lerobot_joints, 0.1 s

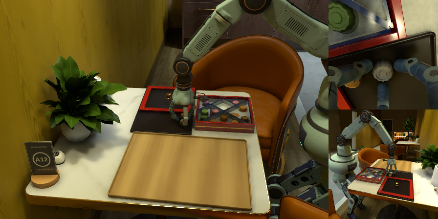R joints -5 41 93 -1 37 -48, 514 46 774, 0 0 -100, 58 81 0, 37, tips 0 -26 147, 23 13 147, -23 13 147. Torso joints 230. Base. Camera 216 1231 1538, 26 -82 -50, -96 -29 -2
{"j1.pos": -4.8, "j2.pos": 41.1, "j3.pos": 92.6, "j4.pos": -1.5, "j5.pos": 36.6, "j6.pos": -48.4, "grip.pos": 26, "thumb_x.pos": 0.0, "thumb_y.pos": -26.2, "thumb_z.pos": 146.9, "index_x.pos": 22.7, "index_y.pos": 13.0, "index_z.pos": 146.6, "middle_x.pos": -23.3, "middle_y.pos": 13.2, "middle_z.pos": 146.7, "t1.pos": 230.0, "forward.pos": 0.0, "left.pos": 0.0, "turn_left.pos": 0.0}

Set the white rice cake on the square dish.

{"j1.pos": -4.8, "j2.pos": 41.1, "j3.pos": 92.7, "j4.pos": -1.5, "j5.pos": 36.6, "j6.pos": -48.4, "grip.pos": 21, "thumb_x.pos": 0.0, "thumb_y.pos": -20.2, "thumb_z.pos": 147.0, "index_x.pos": 18.7, "index_y.pos": 11.0, "index_z.pos": 146.6, "middle_x.pos": -18.3, "middle_y.pos": 11.2, "middle_z.pos": 146.7, "t1.pos": 230.0, "forward.pos": 0.0, "left.pos": 0.0, "turn_left.pos": 0.0}
